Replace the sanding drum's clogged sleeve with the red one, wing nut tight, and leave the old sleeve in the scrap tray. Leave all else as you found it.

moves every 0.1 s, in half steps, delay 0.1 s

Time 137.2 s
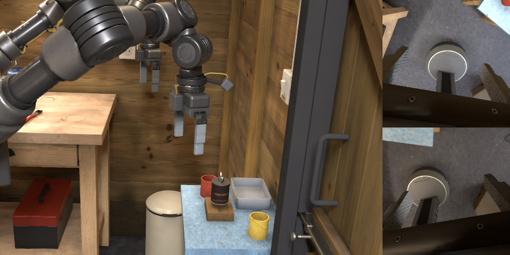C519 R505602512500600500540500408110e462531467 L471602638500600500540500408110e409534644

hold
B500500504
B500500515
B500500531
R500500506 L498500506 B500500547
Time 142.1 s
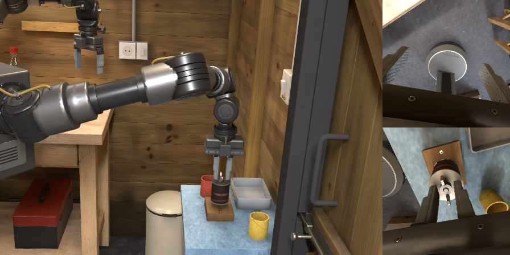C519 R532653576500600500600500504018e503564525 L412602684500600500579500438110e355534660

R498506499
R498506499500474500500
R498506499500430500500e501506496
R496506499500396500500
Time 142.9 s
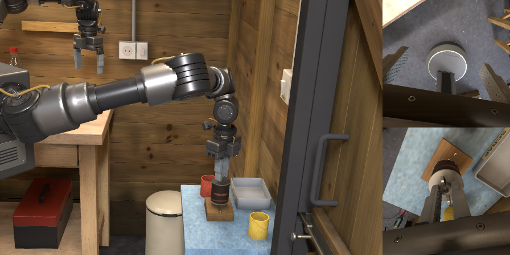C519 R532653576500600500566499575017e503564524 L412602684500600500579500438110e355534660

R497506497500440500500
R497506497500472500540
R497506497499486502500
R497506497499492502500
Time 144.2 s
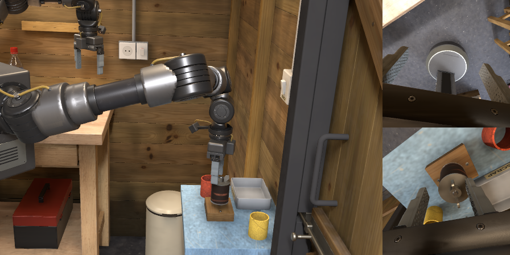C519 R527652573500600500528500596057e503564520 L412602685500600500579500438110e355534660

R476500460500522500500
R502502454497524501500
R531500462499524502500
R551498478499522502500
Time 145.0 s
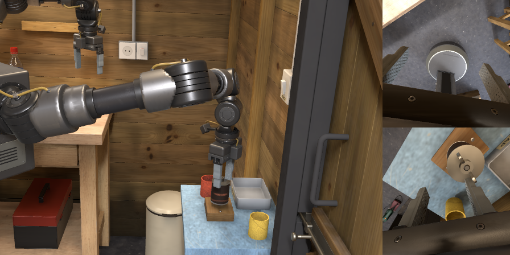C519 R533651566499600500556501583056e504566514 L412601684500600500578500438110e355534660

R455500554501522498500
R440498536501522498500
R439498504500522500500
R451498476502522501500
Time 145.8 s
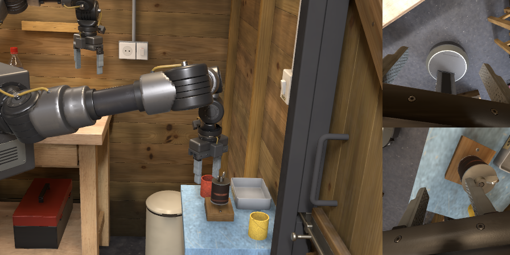C519 R521651569500600501578499562057e504567512 L412602685500600500579500438110e355534660

R547500506500524500500
R538500537498524499500
R514498560498522499500
R489498572500522500500
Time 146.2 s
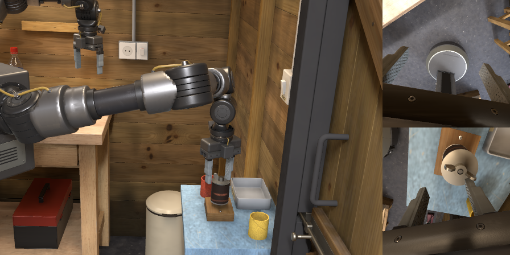C519 R529651569500600500588501547057e504567515 L412601684500600500579500438110e355534660

R464498559501522498500
R449498537501522498500e497494514
R446496502501522498500e497488484
R455498471502522501500e498486459
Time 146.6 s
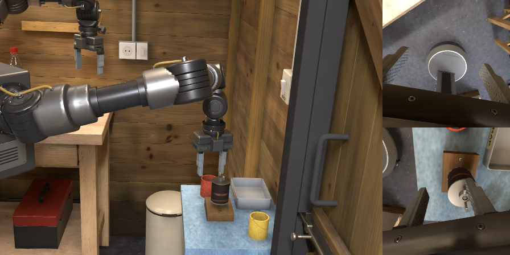C519 R522651580501600499595500532057e504567524 L412602685500600500579500438110e355534660

R478498448501522503500e499492442
R505498438499524502500
R530498453500524500500
R545500476500524500500
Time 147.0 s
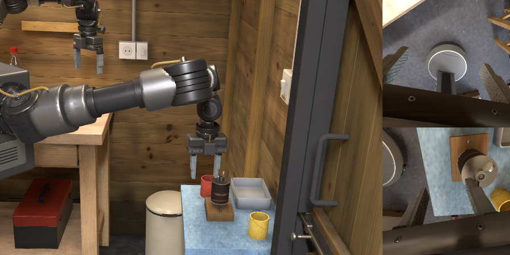C519 R519650572500600500598500519057e503565515 L412601685500600500579500438110e355534660

R548500513498522499500
R541502545498522499500
R521502567500522500500
R498502571500522500500
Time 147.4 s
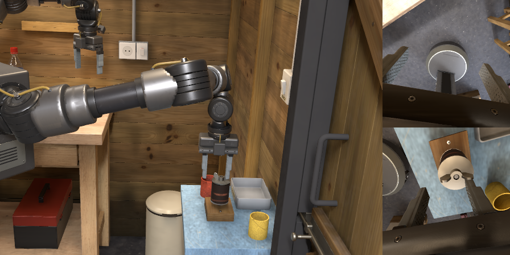C519 R528651574500600500600500501057e504566518 L412601684500600500579500438110e355534660

R473500558501522498500
R456498533501522498500
R452496498500522500500e499490485
R456498469500522500500e498482463
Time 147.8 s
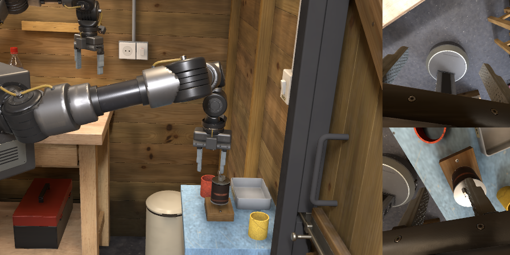C519 R524651583500600500599500487057e503567528 L412602685500600500578500438110e355534660

R474498448500522500500e500488447
R497500444502522501500e501500443
R524500456499524502500
R545500480499524502500
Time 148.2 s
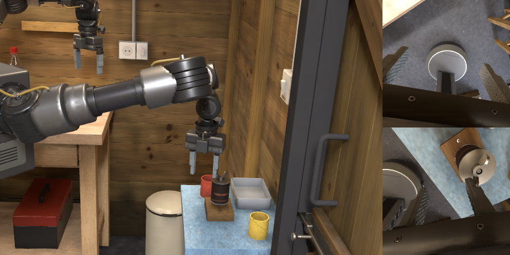C519 R519650574500600501595500470057e503565519 L412602685500600500579500438110e355534660

R553500517499524502500
R552500544500524500500
R532500565499522497500
R511500564499520497500
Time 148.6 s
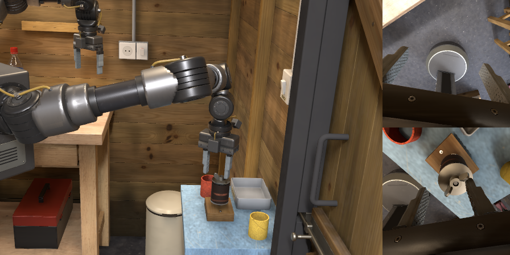C519 R529650578499600500589501454057e503566523 L412601684500600500579500438110e355534660

R504502525501512498500
R506502477
R509506450
R508510454
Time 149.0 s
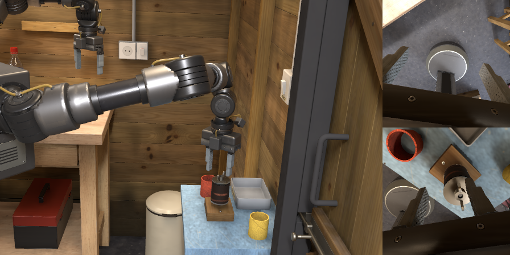C519 R530651581500600500585500448057e503567529 L412602685500600500579500438110e355534660

R505508474
hold
R499498502
hold
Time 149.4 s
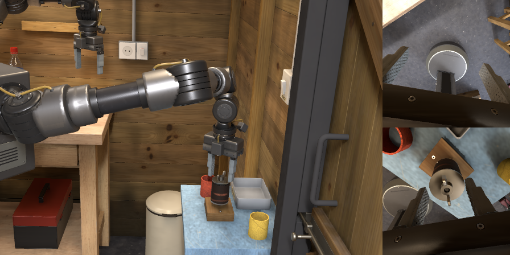C519 R531652576500600500585500448057e504568523 L412601684500600500579500438110e355534660

hold
R501500498
hold
hold
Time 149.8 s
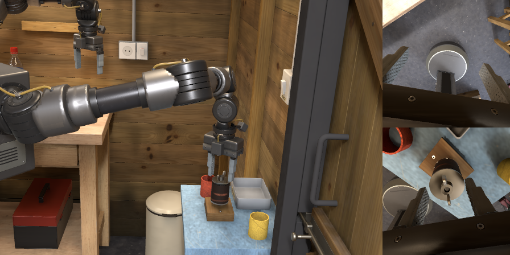C519 R531652576500600500585500448057e504568523 L412601684500600500579500438110e355534660

R500500500
hold
hold
hold
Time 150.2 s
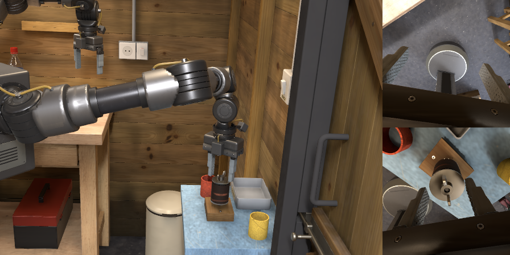C519 R532652576500600500585500448057e504568523 L412602684500600500579500438110e355534660

hold
R500500500500500500460
R500500500500500500460
R500502500500500500460
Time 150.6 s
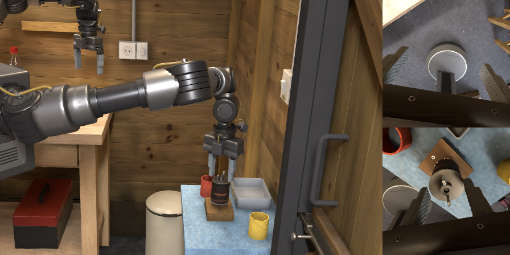C519 R532652576500600500585500448046e504568523 L412602684500600500579500438110e355534660

R500502500500494500461
R500500500500458500500e497488503
R500498500500420500500
R500498500500396500500
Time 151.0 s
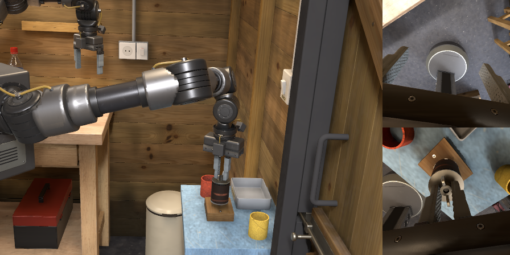C519 R532653576500600500593500464017e504567524 L412601684500600500579500438110e355534660

R500496500500392500500
R498496499500392500500
R498494499500394500500
R498494499500392500500
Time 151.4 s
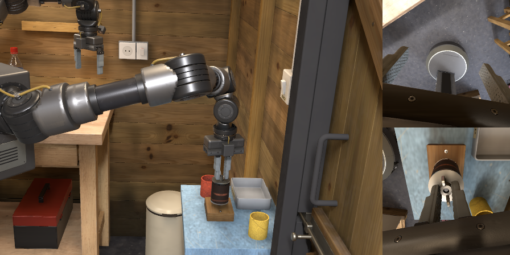C519 R532652576500600500593500537017e503565524 L412602684500600500579500438110e355534660

R500496500500394500500e501500504
R500498500500392500500
R500498500500398500500
R500494500500434500500
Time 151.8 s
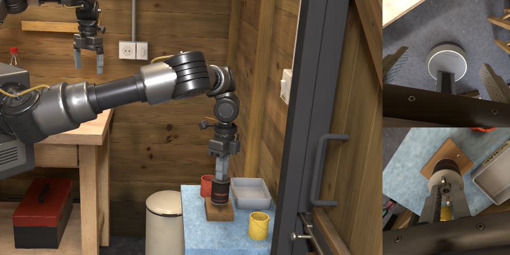C519 R532652575500600500542500591017e503564524 L412602684500600500579500438110e355534660

R500490500500474500500
R498486499
R497484501
R499484502
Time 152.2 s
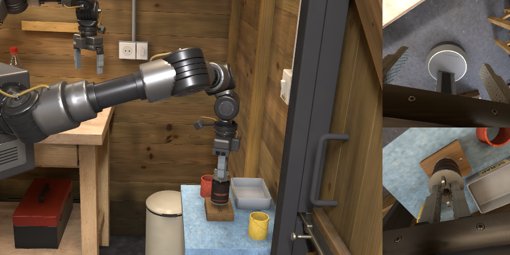C519 R532650576500600500523500597017e502562525 L412602684500600500579500438110e355534660

R500486500
R500490500
hold
hold
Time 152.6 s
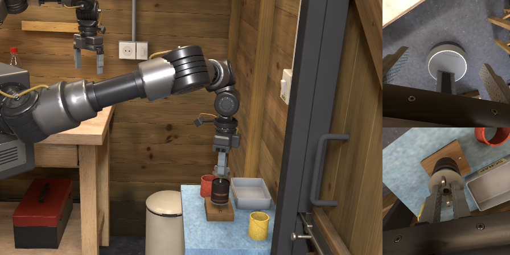C519 R532647576500600500524500597017e502560525 L412602684500600500579500438110e355534660

hold
hold
R498500499
hold
R497500501
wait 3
R500488487500508500500
R499482472500520500500
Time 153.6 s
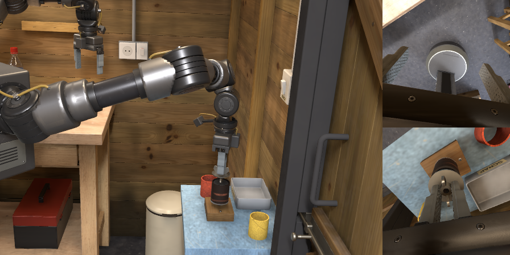C519 R532648576500600500524500597017e502561525 L412602684500600500579500438110e355534660

R500490453500530500500
R500508441500536500500
R501524437500540500500
R502534441500542500500
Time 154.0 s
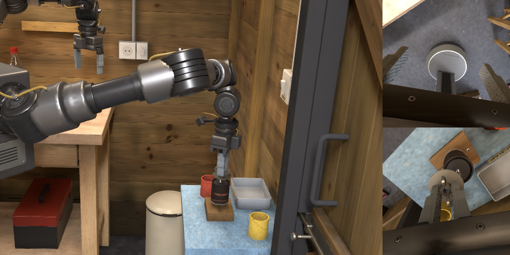C519 R532646568500600500541500591017e502561516 L412602684500600500579500438110e355534660

R500542447498540499500
R498546453498540499500
R498554459500540500500
R500560464500540500500
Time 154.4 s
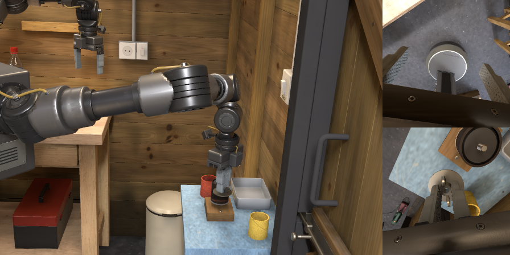C519 R532655556500600500566500576017e503568506 L412602684500600500579500438110e355534660

R501568468500540500500
R500568477500540500500
R499568485500540500500e505544491
R499562491500534500500e505552491
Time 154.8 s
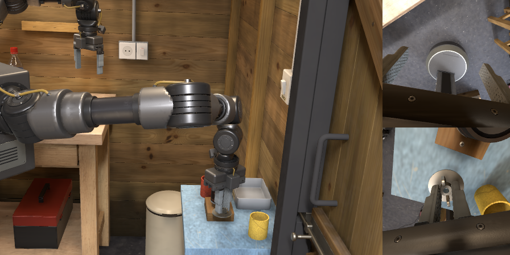C519 R532666551500600500582500557017e504576501 L412602684500600500579500438110e355534660

R500550494500522500500e504540495
R501536496e503524499
R500520500e501508503
R497510501501500498523
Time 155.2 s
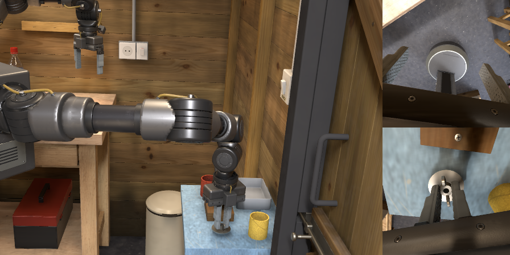C519 R532679549500600500592501539017e505584501 L412602684500600500579500438110e355534660

R500504500
hold
hold
hold
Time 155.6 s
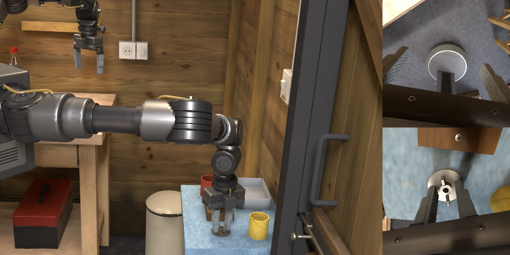C519 R532680549500600500592500539034e505584501 L412602684500600500579500438110e355534660

hold
hold
hold
R500474500
R499446504502502501507
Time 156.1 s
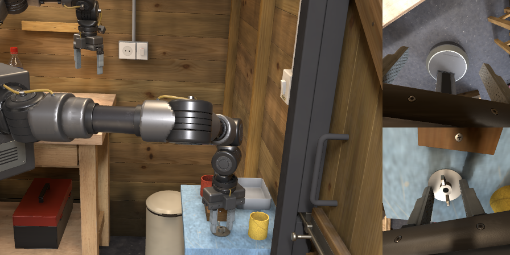C519 R532680549500600500592500539040e505584501 L412602684500600500579500438110e355534660

R499428515504516501500
R499426527506530502513
R501428545506540502500
R501436558508540503507
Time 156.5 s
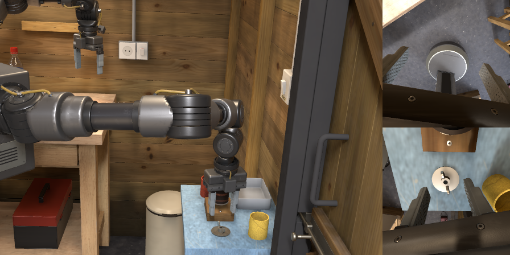C519 R532666552500600503597499526053e504580499 L412601684500600500579500438110e355534660

R498444570508540503500e502470537
R496450575508540501506
R496462577506540500500
R496476575506538500500e501484549
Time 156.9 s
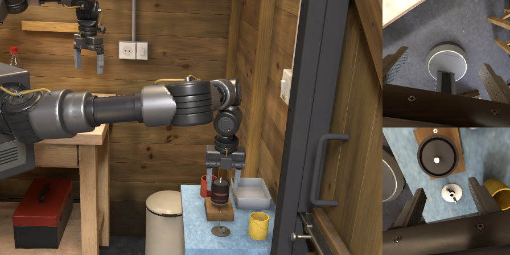C519 R532655566500600509600500497066e505574506 L412602684500600500579500438110e355534660

R499500555506528500500e502494537
R501522532504518499500e502506518
R500540511
R499546502503502499497
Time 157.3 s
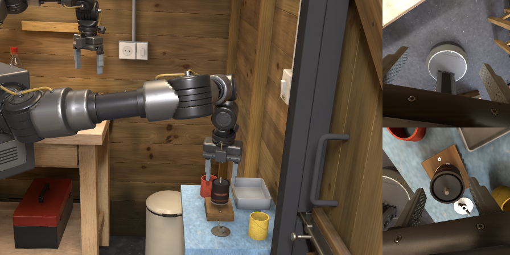C519 R532656576502599511598500479066e505573514 L412602685500600500579500438110e355534660

R501532498
R500512500500500500500
R499500502500500500497
hold
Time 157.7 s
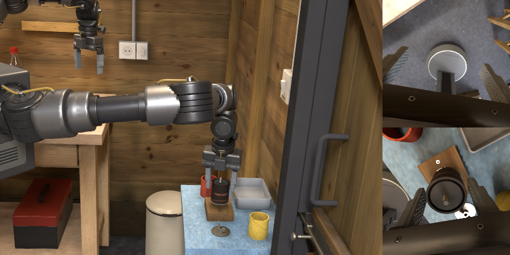C519 R532661576502599512598500479060e506576514 L412602684500600500579500438110e355534660

R498500499500500500497
hold
R501500498500500500497
R500500500
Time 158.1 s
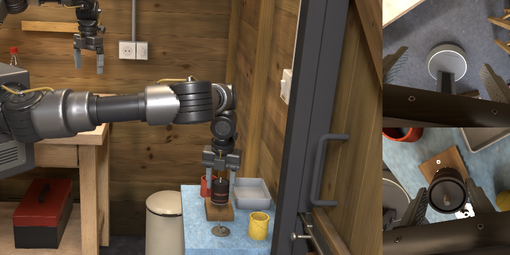C519 R532661576502599512598500479057e506577514 L412602684500600500579500438110e355534660

R500500500500500500497
hold
hold
R498478499
R496452499500500500497
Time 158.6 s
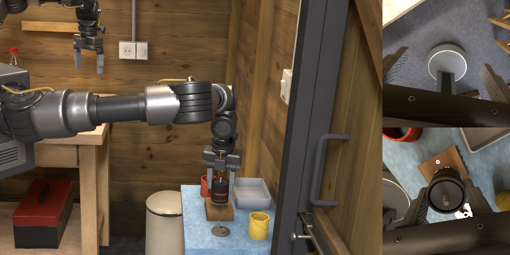C519 R532661576503599512598500479053e506577514 L412602684500600500579500438110e355534660

R496426501
R495414502e490450498
R496414501e486440503
R496424501e485442505
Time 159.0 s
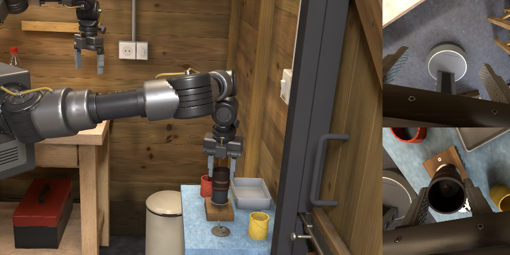C519 R532649576503599512598500479052e505571513 L412602684500600500579500438110e355534660

R498454499e490466503
hold
hold
hold
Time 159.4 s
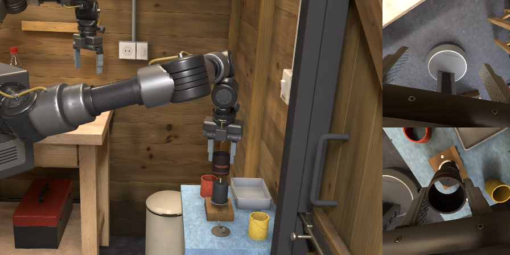C519 R531639576503599512598500479052e503563514 L412601685500600500579500438110e355534660

hold
R506490506500504500500
R516486514500510500500
R535496532500516500500
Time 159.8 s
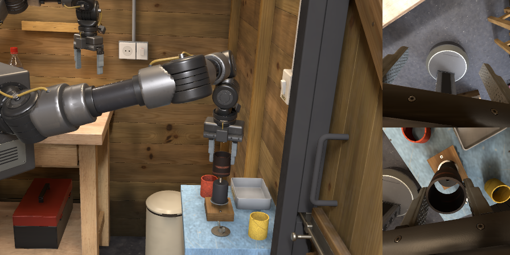C519 R532639576503599512598500478052e503563514 L412602684500600500579500438110e355534660

R554516545500522500500
R567534556500528500500
R571546557500530500500
R568558554501532498500
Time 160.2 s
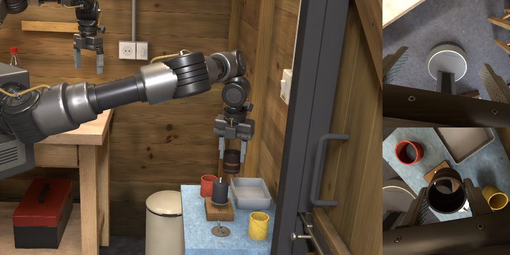C519 R541641584504599511593501464052e503564528 L412602684500600500579500438110e355534660

R563566550499532497500
R553574542499532497500
R542580536501530498500e472584602
R530580523501526498500e479578571
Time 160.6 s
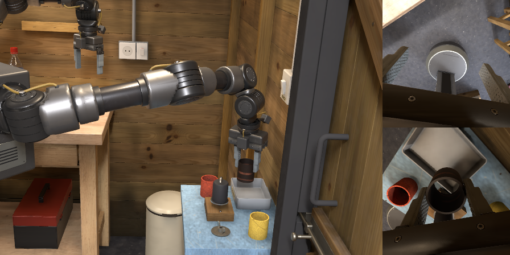C519 R553652594506599510585500447052e499576552 L412602684500600500579500438110e355534660

R519570511501520498500e482568544
R509556503501512498500
R503544499
R500528500
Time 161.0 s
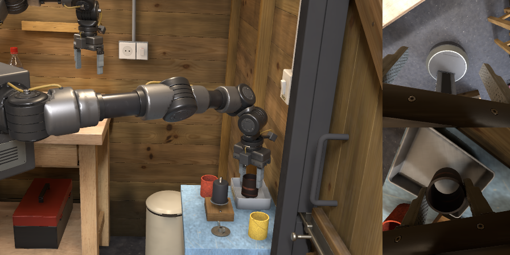C519 R558667598507599509575500434052e495590563 L412602685500600500579500438110e355534660

R502514501500500500516
R500506500
R500504500
hold
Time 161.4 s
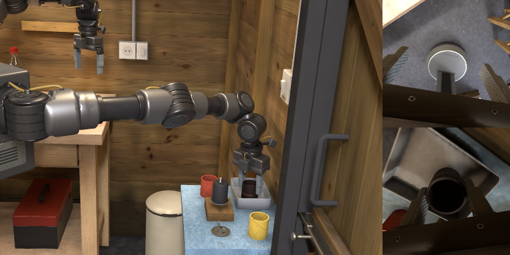C519 R558672598508599509574500433060e495594563 L412602684500600500579500438110e355534660

hold
hold
hold
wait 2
R501476498
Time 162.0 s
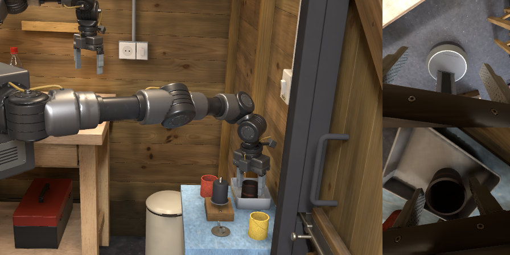C519 R558672598508599509574500433068e495594563 L412602684500600500579500438110e355534660

R499454497
R494448500
R485458501
R463472508497500503500
